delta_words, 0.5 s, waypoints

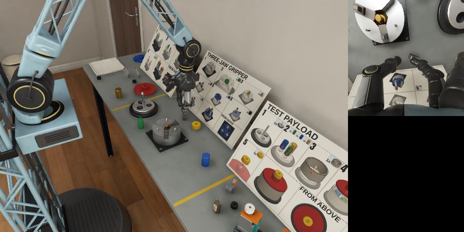R 41 675 966, -6 100 -2, -32 0 95, 22, tips 0 -24 176, 30 125 157, 0 22 178, -30 124 157. Camera 784, 0 61 79, 100 0 0

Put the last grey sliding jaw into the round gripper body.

R right 7 down 8 away 17 tipaway 1 ccw 34 tipright 1 open 1t500500500i500499500m500500500r500500500
